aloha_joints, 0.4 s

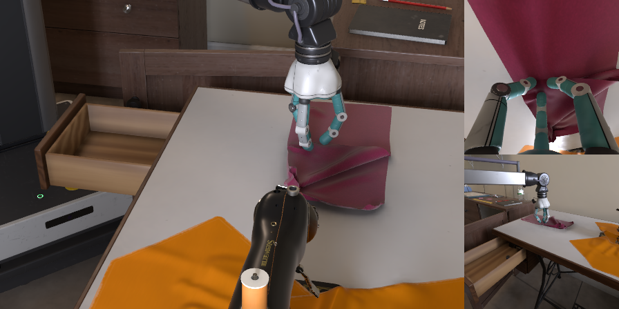R joints -12 273 274 0 -86 12, 1033 215 779, 7 1 -100, 100 0 7, 22, tips 0 -19 147, 16 10 147, -17 10 147. Torso joints 544. Camera 1883 -502 1458, -71 46 -54, 54 84 0
[-0.217, 0.273, 0.274, -0.004, -1.496, 0.214, 0.16, 0.000, -0.019, 0.147, 0.016, 0.010, 0.147, -0.017, 0.010, 0.147, 0.544]

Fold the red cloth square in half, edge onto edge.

[-0.217, 0.273, 0.274, -0.004, -1.496, 0.214, 0.16, 0.000, -0.020, 0.147, 0.016, 0.010, 0.147, -0.017, 0.009, 0.147, 0.542]
